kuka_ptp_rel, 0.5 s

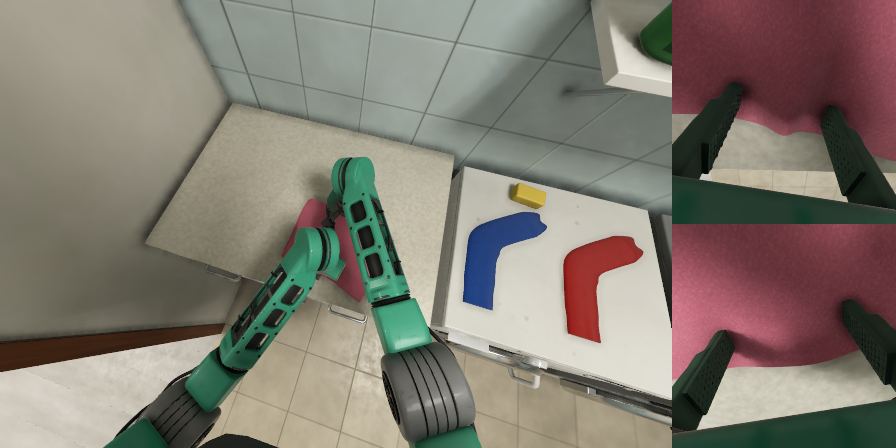R joints -29 20 49 21 145 114 5, 512 55 879, -5 1 -100, 23 97 0, 101. L joints -23 -27 46 88 132 131 142, 367 81 874, 5 -1 -100, -23 -97 0, 72. Torso joints 345. Base. Camera 254 15 1542, 35 10 -93, 27 -96 0

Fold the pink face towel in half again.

R: PTP_REL {A1 1.04, A2 -3.48, A3 2.18, A4 1.56, A5 -0.28, A6 0.25, A7 -1.27}
R: GRIP(81.8)
L: PTP_REL {A1 -2.26, A2 1.03, A3 -0.99, A4 -0.56, A5 0.43, A6 -0.68, A7 2.67}
L: GRIP(48.2)
SET_base({forward 0.0, left 0.3, turn_left 0.01})
